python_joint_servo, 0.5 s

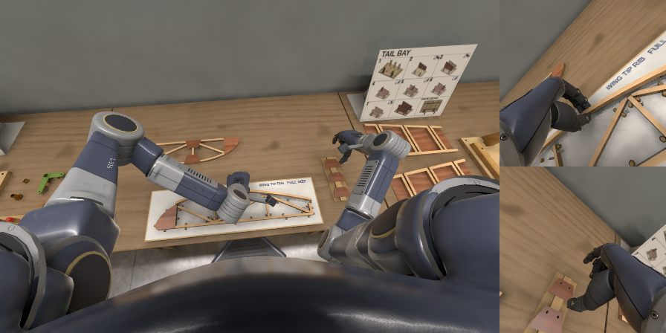R joints 52 11 -15 96 24 -76 -36, 444 -393 94, 0 0 -100, 100 0 0, 52, tips 15 1 125, 15 93 125, 6 43 74, -10 40 66, -21 39 60. L joints 7 66 -130 105 -164 78 -59, 334 -9 53, 1 0 -100, -99 15 -1, 3, tips 15 -37 125, 23 -55 126, 7 -55 126, -10 -43 56, -22 -42 51. Torso joints 736. Base. Head -6 63. Camera 96 -7 717, 45 -4 -89, -10 -100 0
right.servo_j([0.902, 0.187, -0.263, 1.675, 0.428, -1.320, -0.624])
right.gripper.move(0.052)
right.move_thumb(0.015, 0.001, 0.125)
right.move_index(0.015, 0.093, 0.125)
right.move_middle(0.006, 0.043, 0.074)
right.move_ring(-0.010, 0.040, 0.066)
right.move_little(-0.021, 0.039, 0.060)
left.servo_j([0.125, 1.156, -2.270, 1.837, -2.866, 1.369, -1.037])
left.gripper.move(0.003)
left.move_thumb(0.015, -0.037, 0.125)
left.move_index(0.023, -0.055, 0.126)
left.move_middle(0.007, -0.055, 0.126)
left.move_ring(-0.010, -0.043, 0.056)
left.move_little(-0.022, -0.042, 0.051)
torso.move(0.736)
base.move(0.000, 0.000, 0.000)
head.move(-0.099, 1.099)

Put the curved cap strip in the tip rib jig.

right.move_thumb(0.014, 0.001, 0.124)
right.move_index(0.015, 0.092, 0.125)
right.move_middle(0.006, 0.043, 0.073)
right.move_ring(-0.010, 0.041, 0.065)
left.servo_j([0.111, 1.158, -2.285, 1.830, -2.866, 1.363, -1.015])
left.gripper.move(0.000)
left.move_thumb(0.016, -0.049, 0.121)
left.move_index(0.022, -0.050, 0.124)
left.move_middle(0.006, -0.048, 0.123)
left.move_ring(-0.010, -0.042, 0.056)
